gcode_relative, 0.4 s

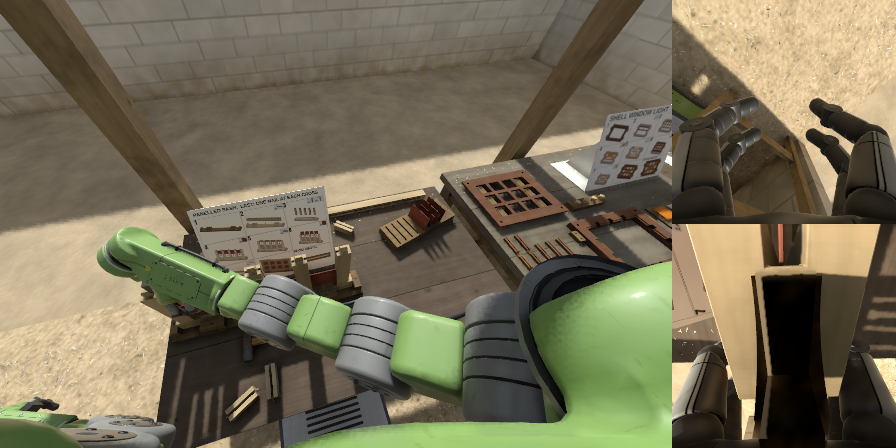R 418 303 905, -1 0 -100, -100 -2 1, 18, tips 18 -17 146, 18 17 146, -18 17 147, -18 -17 146. L 243 692 755, 5 14 -99, 70 70 13, 50, tips 18 33 147, 18 -33 146, -18 -33 146, -18 33 147. Base. Head -14 53. Camera 105 -14 1545, 59 -15 -80, -24 -97 0

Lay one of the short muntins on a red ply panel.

T1 G91 G1 X0.3 Y0.0 Z79.1 A-0.3 B-0.4 C0.0 S46.2
T1 M100 (thumb) 0.0 -14.3 0.0
T1 M100 (index) 0.0 13.5 -0.1
T1 M100 (middle) 0.0 14.1 0.0
T1 M100 (ring) 0.0 -13.4 0.3
